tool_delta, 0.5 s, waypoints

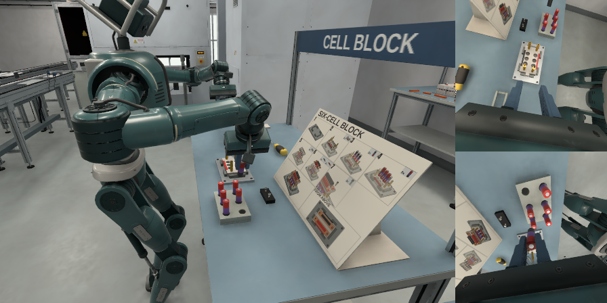R 40 327 623, -8 90 42, -98 0 -18, 17. L -13 286 1008, 10 82 -57, -98 -1 -18, 34. Base. Camera 484, 0 42 91, 100 1 0

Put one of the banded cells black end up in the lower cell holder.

R428488511500437499483 L571496547500555501500 B500500500
